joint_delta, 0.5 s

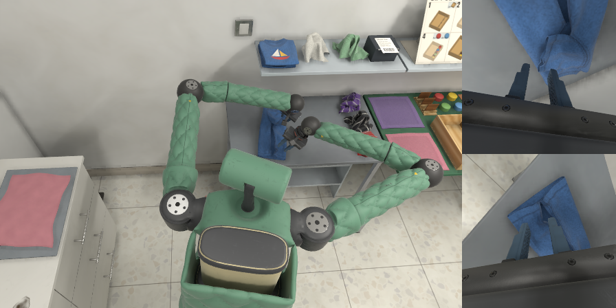R joints 96 60 -98 129 -82 59 -97, 604 -146 805, 5 47 -88, 27 84 46, 30. L joints 101 11 -103 94 74 -81 54, 810 -151 807, 42 9 -90, 47 83 30, 30. Torso joints 454. Base. Camera -488 7 2120, 61 6 -79, 14 -99 3

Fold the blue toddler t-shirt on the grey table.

R516501485501504503547505 L501529506525512512452504 T498 B500500500
